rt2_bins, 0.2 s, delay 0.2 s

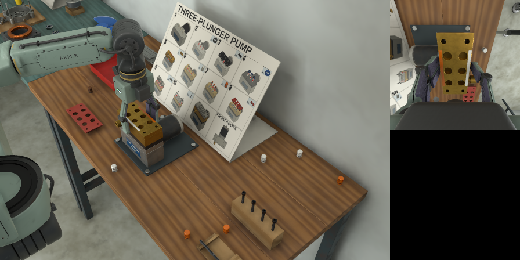R 577 239 115, 0 0 -100, -100 -7 0, 69. Base. Camera 258 -492 826, 41 60 -69, 82 -57 -1

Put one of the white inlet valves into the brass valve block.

0 116 125 152 128 128 131 194 128 128 128
